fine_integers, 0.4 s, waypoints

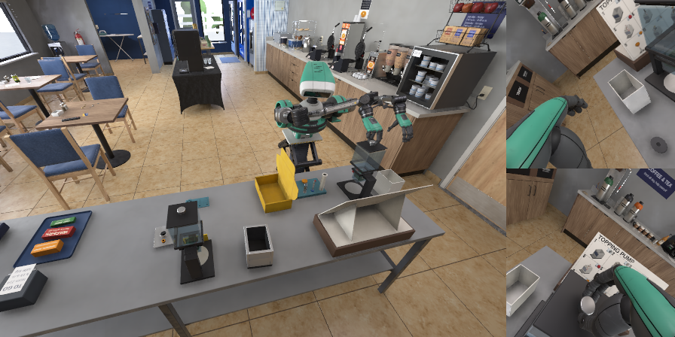R 558 125 368, 6 9 -99, 99 7 7, 22, tips 16 28 125, 25 65 126, 7 64 125, -10 43 56, -22 42 51. L 428 423 295, 0 0 -100, -100 0 0, 96, tips 15 22 118, 21 -114 119, 4 -115 120, -13 -116 116, -28 -113 96. Base. Camera 1391 -719 963, -77 17 -61, 22 98 -1
55781,12531,36813,-21208,-22934,-1706,2193,1606,2780,12459,2458,6506,12580,660,6439,12494,-1001,4299,5584,-2188,4162,5053,42783,42293,29533,-22254,22169,27,9600,1475,2168,11793,2105,-11450,11874,367,-11505,12008,-1268,-11588,11627,-2844,-11288,9612,0,0,0

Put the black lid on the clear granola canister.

56136,13054,36245,-21281,-23008,-524,822,1701,4336,12058,2225,5608,12354,640,5863,12287,-1013,4322,5572,-2149,4163,5045,42741,42263,29492,-22253,22170,24,9600,1476,2221,11714,2110,-11534,11885,370,-11506,12003,-1260,-11586,11668,-2827,-11222,9620,-1,-54,1
